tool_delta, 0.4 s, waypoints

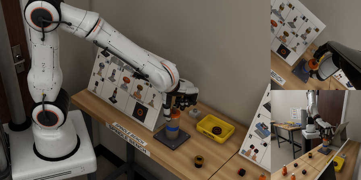R 158 934 1126, 2 100 3, 58 -3 81, 61, tips 21 25 177, 33 107 178, 9 107 178, -14 57 93, -30 55 84. Base. Camera 1078, 0 60 80, 100 -1 0

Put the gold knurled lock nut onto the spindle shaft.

R455494473500500500492t500505500i500496500m500495500r500501501l500500501 B500500500
